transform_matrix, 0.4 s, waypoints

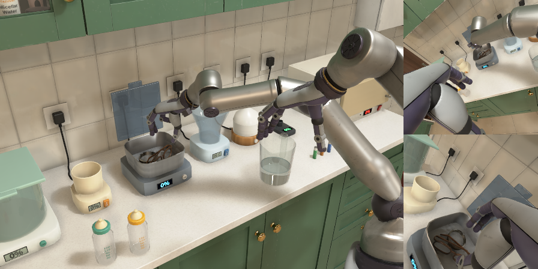R 717 -328 183, 17 -4 -98, 96 -23 18, 57, tips 16 15 137, 26 88 138, 5 89 138, -11 30 88. L 319 -30 387, 0 0 -100, -92 39 0, 106, tips 17 12 136, 28 -115 137, 6 -116 138, -18 -116 134. Camera 354 758 832, 18 -85 -50, -98 -21 -1
right matrix: 0.233 0.957 0.170 0.717 0.972 -0.229 -0.043 -0.328 -0.002 0.176 -0.984 0.183; gripper: 0.057; thumb: 0.016 0.015 0.137; index: 0.026 0.088 0.138; middle: 0.005 0.089 0.138; ring: -0.011 0.030 0.088
left matrix: -0.388 -0.921 -0.002 0.319 -0.921 0.388 0.000 -0.030 0.001 0.001 -1.000 0.387; gripper: 0.106; thumb: 0.017 0.012 0.136; index: 0.028 -0.115 0.137; middle: 0.006 -0.116 0.138; ring: -0.018 -0.116 0.134

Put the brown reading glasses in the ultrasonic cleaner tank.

right matrix: 0.233 0.957 0.171 0.643 0.972 -0.230 -0.037 -0.298 0.004 0.175 -0.985 0.226; index: 0.026 0.089 0.138
left matrix: -0.388 -0.922 0.000 0.319 -0.922 0.388 0.000 -0.031 0.000 0.000 -1.000 0.387
